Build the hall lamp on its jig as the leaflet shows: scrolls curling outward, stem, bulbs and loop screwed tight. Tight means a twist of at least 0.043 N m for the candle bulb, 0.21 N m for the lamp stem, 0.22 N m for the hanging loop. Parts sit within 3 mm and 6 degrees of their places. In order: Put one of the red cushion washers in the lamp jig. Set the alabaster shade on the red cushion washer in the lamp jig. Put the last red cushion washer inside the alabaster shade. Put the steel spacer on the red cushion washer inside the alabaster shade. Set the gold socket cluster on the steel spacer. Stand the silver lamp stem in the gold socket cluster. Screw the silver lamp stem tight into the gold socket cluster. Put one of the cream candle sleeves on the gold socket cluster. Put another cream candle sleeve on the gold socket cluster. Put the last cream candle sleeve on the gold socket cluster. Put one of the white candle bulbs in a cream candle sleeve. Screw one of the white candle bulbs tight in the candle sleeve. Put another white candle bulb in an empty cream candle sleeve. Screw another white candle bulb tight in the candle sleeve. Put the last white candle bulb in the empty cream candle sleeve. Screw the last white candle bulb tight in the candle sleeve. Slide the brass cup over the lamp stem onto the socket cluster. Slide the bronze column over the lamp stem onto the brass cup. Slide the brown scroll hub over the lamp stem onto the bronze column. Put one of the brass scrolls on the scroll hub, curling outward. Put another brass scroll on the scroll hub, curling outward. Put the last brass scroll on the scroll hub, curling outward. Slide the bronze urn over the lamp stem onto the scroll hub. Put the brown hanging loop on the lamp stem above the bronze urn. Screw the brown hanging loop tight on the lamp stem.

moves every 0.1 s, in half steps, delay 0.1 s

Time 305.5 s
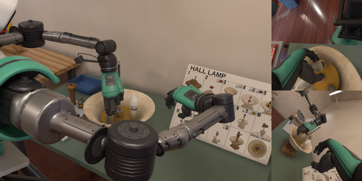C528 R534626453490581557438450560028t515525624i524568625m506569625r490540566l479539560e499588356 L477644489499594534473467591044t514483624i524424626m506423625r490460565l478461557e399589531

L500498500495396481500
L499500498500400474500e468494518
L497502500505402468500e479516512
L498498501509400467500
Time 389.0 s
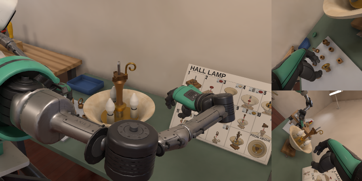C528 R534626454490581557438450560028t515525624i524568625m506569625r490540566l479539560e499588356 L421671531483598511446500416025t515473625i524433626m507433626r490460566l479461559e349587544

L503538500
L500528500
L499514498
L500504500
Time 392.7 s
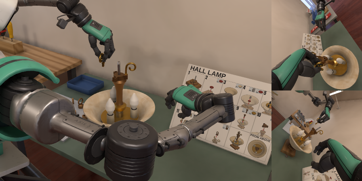C528 R534626453490581557438450560028t515525624i524568625m506569625r490540566l479539560e499588356 L473599498506598520405500531000t515460625i524446626m506445625r490457556l478458551e373561539

L541528474499538498500
L518532491499520498500
L504522499500508500500
Lt503489496i498507497m500504498
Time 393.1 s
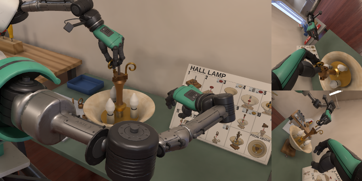C528 R534626454490581557438450560028t515525624i524568625m506569625r490540566l479539560e499589356 L481604493511598518415500553000t515460625i524446626m506445625r490457556l478458551e382566538

hold
hold
hold
hold
L498500501
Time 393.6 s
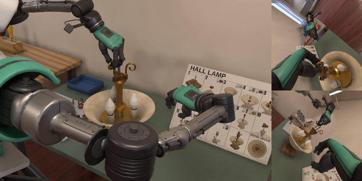C528 R534626453490581557438450560028t515525624i524568625m506569625r490540566l479539560e499589356 L481604494511598518415500553001t515461624i524446626m507445625r490457556l478458551e382567538

hold
L498500501
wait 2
L500500500494500499500
L500502500490498498500
L500504500489496499500
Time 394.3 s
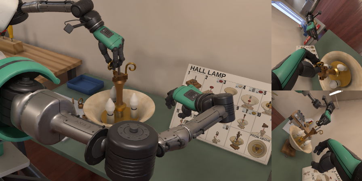C528 R534626453490581557438450560028t515525624i524568625m506569625r490540566l479539560e499589356 L481604494511598516415501553001t515461624i524446626m507445625r490457556l478458551e382567538

L502502499490496498500
L502500499493498498500
hold
hold
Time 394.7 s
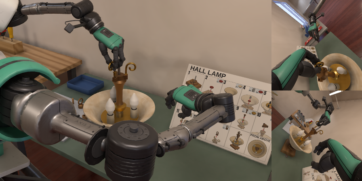C528 R534626454490581557438450560028t515525624i524568625m506569625r490540566l479539560e499589356 L481605493512599510414506551001t515461624i524446626m507445625r490457556l478458551e381569539

hold
L500502500500498500500
L500502500499496498500
L500502500499496498500
L500502500499496498500
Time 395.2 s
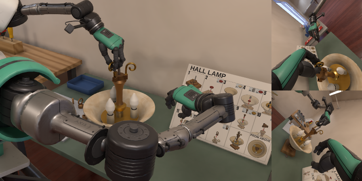C528 R534626453490581557438450560028t515525624i524568625m506569625r490540566l479539560e499589356 L482605493512599509413506550001t515461624i524446626m507445625r490457556l478458551e380570539

L500504500
L500508500
L499510498
L499510498
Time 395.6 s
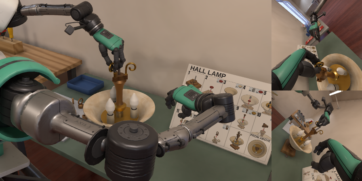C528 R534626453490581557438450560028t515525624i524568625m506569625r490540566l479539560e499589356 L482607493513599509413507548001t515461624i524446626m507445625r490457556l478458551e380570539

L498510501
L498510501
L500508500
L500504500
